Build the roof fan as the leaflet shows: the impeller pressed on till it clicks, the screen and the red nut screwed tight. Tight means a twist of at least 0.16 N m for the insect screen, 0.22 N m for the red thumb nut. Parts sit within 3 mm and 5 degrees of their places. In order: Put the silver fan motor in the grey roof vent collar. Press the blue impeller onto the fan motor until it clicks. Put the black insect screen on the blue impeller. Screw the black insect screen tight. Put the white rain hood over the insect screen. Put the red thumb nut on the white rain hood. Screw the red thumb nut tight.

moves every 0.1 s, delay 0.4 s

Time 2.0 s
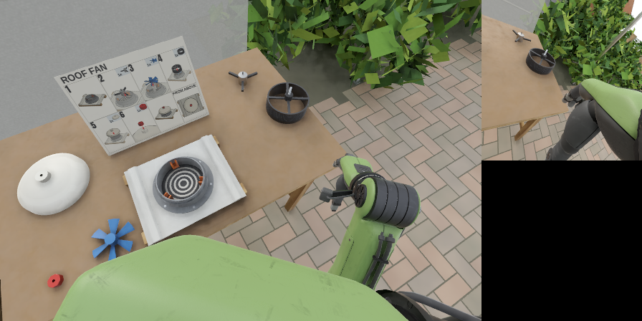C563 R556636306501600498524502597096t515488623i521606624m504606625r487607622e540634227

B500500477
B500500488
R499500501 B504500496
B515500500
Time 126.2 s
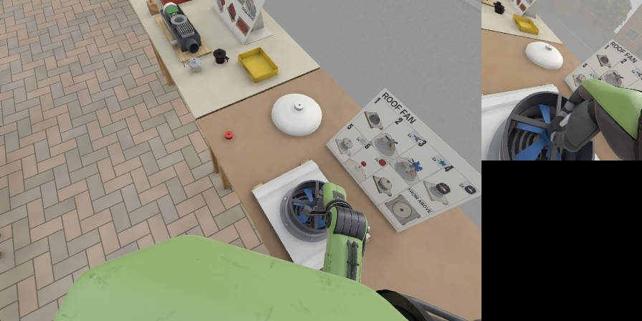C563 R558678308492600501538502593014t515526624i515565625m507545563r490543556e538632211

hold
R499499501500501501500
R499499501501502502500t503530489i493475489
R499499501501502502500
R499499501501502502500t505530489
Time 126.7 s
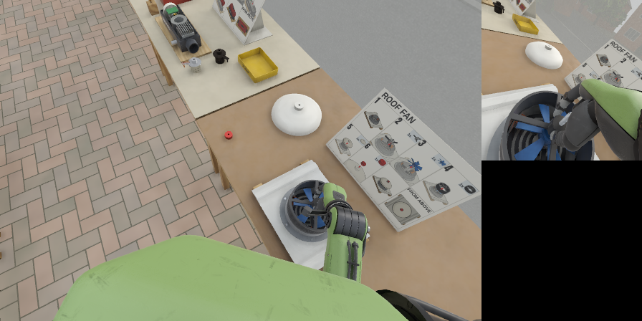C563 R558678308492600501538502593012t516527624i527563625m507545563r490543555e538632211

R500500500501503502500
R501500500501503502500t508530489
R501500500501503502500
R501499500501503502500t510530489i496474488
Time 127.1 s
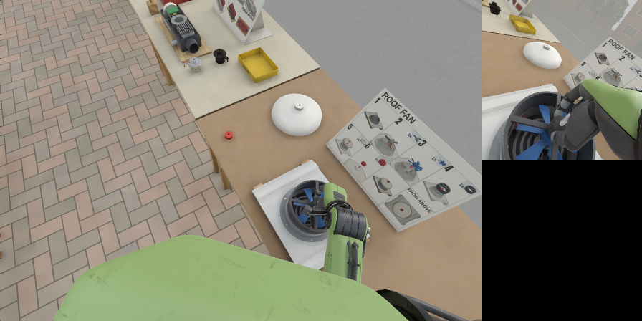C563 R558678308490599502541502591012t515527624i524563625m507545563r490543555e538632211

R501499500501503502500
R502499500501503502500
R501500500500500500500t514530488i500475489
R502500499
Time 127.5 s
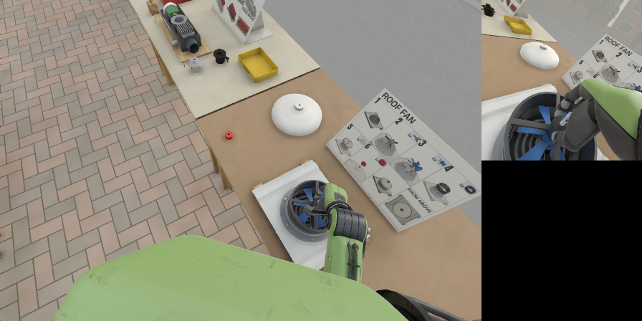C563 R558678308487599505545502589011t514528624i523563625m507545563r490543555e538631210

Rt518530488i503476490
hold
hold
Ri500474489
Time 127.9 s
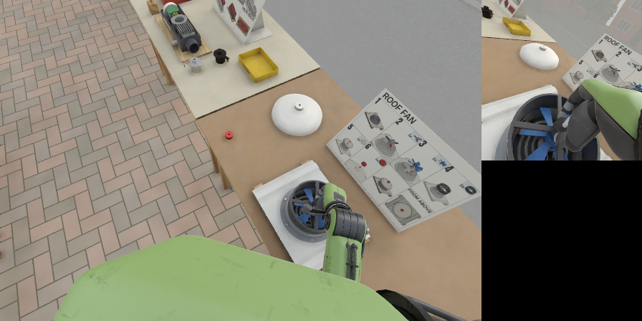C563 R556678308486599505545502589012t510527624i516564625m506545562r490543555e536631211

R503500499t502523492i501472488
Rt489513495i499476489
Rt490503501i500477490
hold
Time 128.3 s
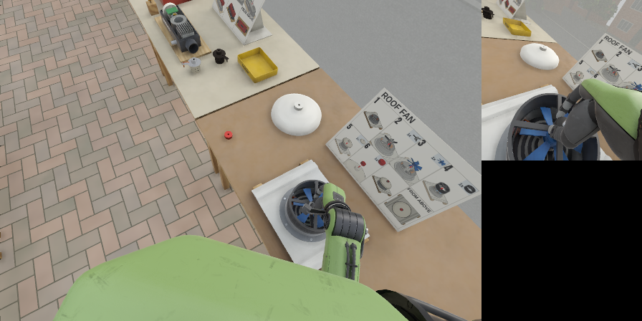C563 R557678308486599506546502589000t530543619i521561624m506545562r490543555e537631210

Rt492502500i502476489
Rt492503499i503475488
R503500494
hold
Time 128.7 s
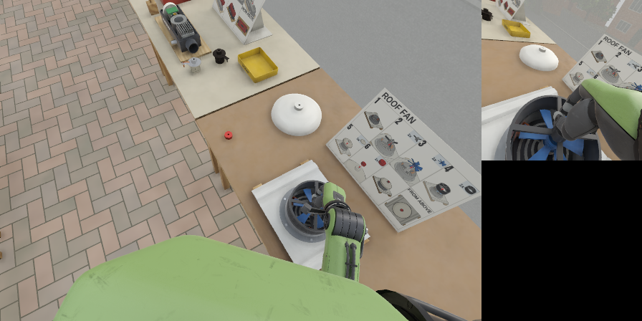C563 R556678309485599507546501589000t527555615i518558624m506544562r490543555e536631210

R504500494
R504500494
R504500494
hold
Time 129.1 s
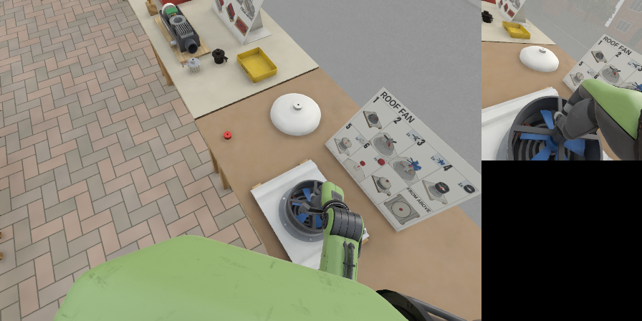C563 R554678309484598508546501589000t525555615i516559624m505545561r490543555e533631211

hold
hold
hold
R507499493t494499500i504477490r500500501
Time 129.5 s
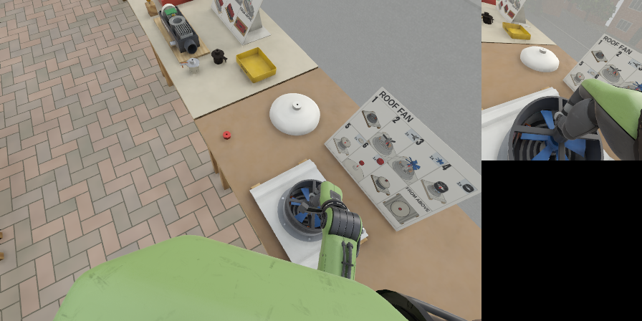C563 R552678310483598508546501589000t525555615i516559624m505545561r490543555e530631212

R510499492t492485506i502492497m501499504r500498504
R512499492496501495500t491471509i499512501m501498508r500498508
R514500492t490464509i498521501m501499512r500499507
Rt488459509i498522501m501501512r500499506
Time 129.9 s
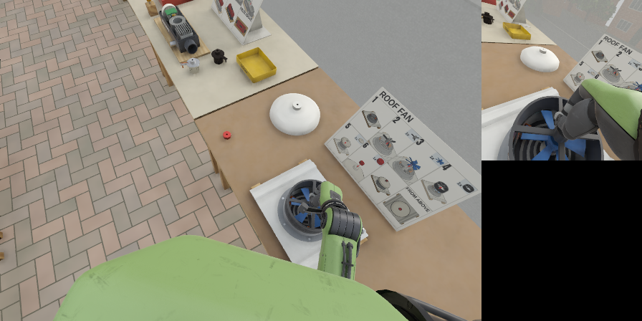C563 R552678310482598508546501589000t525555616i516558624m505545561r490543556e530631212

R513502492t486455507i499513500m501503509r500499504
R509505489t481455503i500503500m500501504
R506507489497499499500t479457499i500499500m500500501
Rt481474496
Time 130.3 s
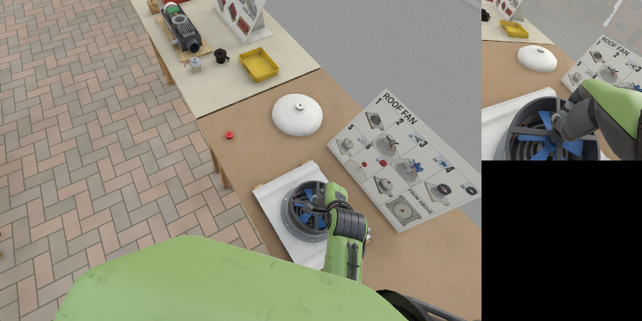C563 R559677309486599508548500588002t529542619i515576625m506542572r490541564e539631210

Rt499506500m500500499
Rt505519502
Rt507518503
Rt504510501
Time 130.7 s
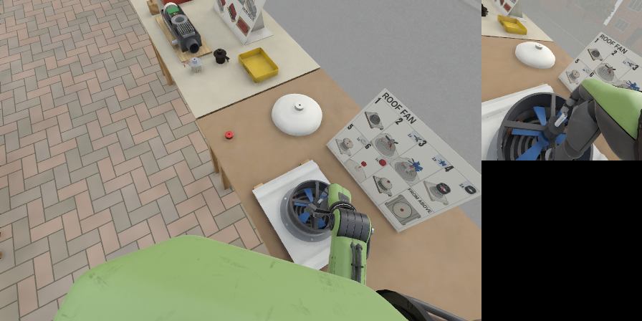C563 R560678308487599505547502588052t510494621i515579625m506544575r490540566e540631211

R500500500
hold
R500499501t500498500i500503500
R500497500
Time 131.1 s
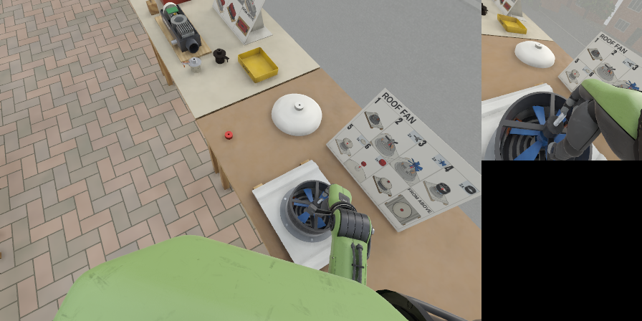C563 R561678307487599505547502588034t514513624i515579625m506544574r490540566e541631210

R500496499
R500495499
R500496500
R500498501
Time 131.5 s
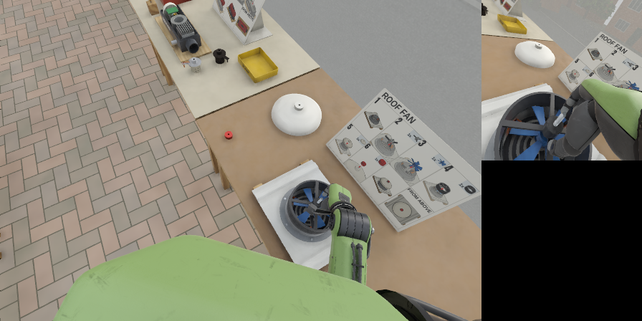C563 R561677307487599505547502588035t515513624i515581625m506544574r490540566e541631210

hold
hold
hold
Rt500499500i500501500
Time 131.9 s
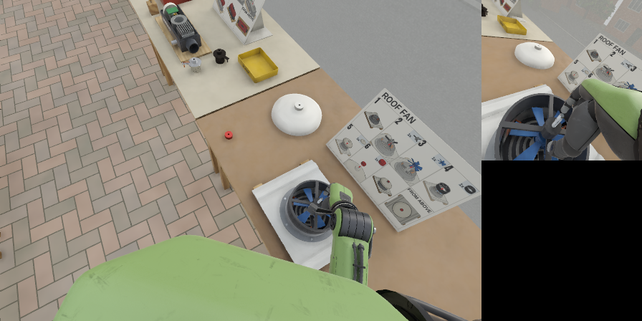C563 R561676307487599505547502588036t515512624i515582625m506544574r490540566e541631210

Rt500494501i502507501m500501511
Rt500486501i505514501m499510532
Rt500481499i507520499m499538547
Rt500482498i506514499m500559538
Ri504509498m501545519
Rm501526502
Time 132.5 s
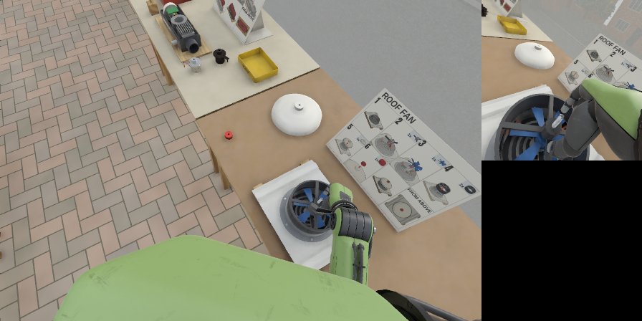C563 R561676307487599505547502588042t515508625i516587626m506543581r490540566e541631210

Rm501511499
hold
R499499500500499499500t500508502i500493500m500490500
R499499500499497498500t500512501i500490500m500488500
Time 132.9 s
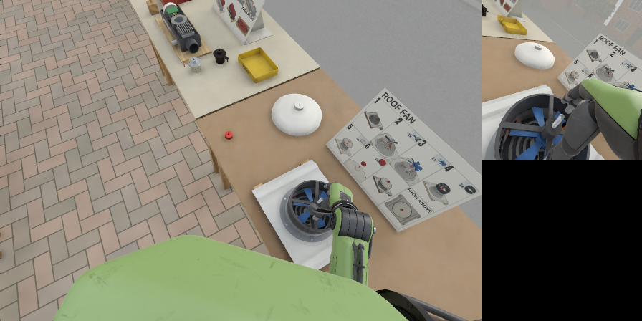C563 R561676307487599505547502588096t515488623i523603625m506598626r490540566e541631210

R498500500499495497500t500515501i500490500m500488500
R497501501499495497500t500511500i501491499m500488500
R497501501498495497500t500511500i501489500m500488500
R497500501498495497500t500512500i500489500m500488500
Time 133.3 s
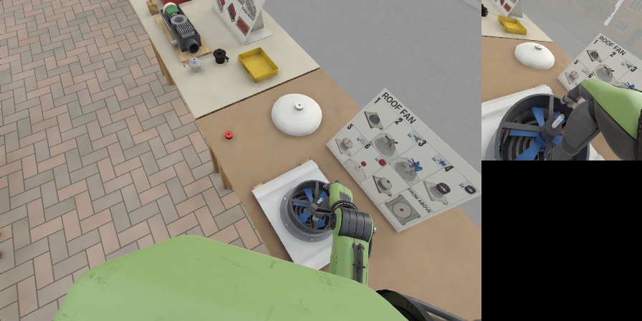C563 R560676307488599505546501589092t515491624i523598626m506599625r490540566e540631210

R497500501498494497500t500511500i500495500m500495500
R496500501499494497500t500503500i500495500m500496500
R496501501499494497500t500503500i500496500
R497502500499495497500t500501500i500499500
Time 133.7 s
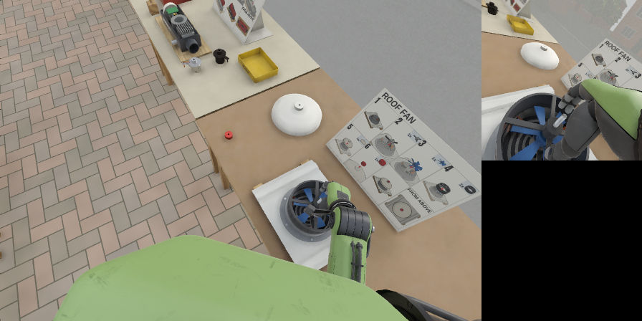C563 R560676308492600502539502592062t515507625i524585625m506583625r490540566e539632211

R498502501499495497500t501508499i500497499m500496499r500500498
R498503501499495497500t500501500i500498500m500499500r500500499
R498503501499495497500t500506499i500495499m500496499r500500499
R499503500499495497500t500498500i500501500m500501500r500500501
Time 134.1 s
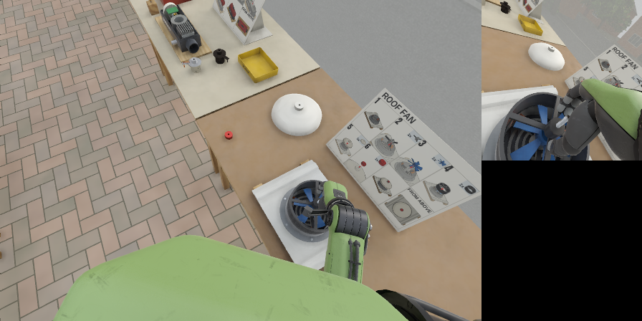C563 R558676308497600499531502595049t515514625i524578626m506578625r490540566e538632212

R499502500499495497500
R500502500499495497500
R500502500500496497500
hold
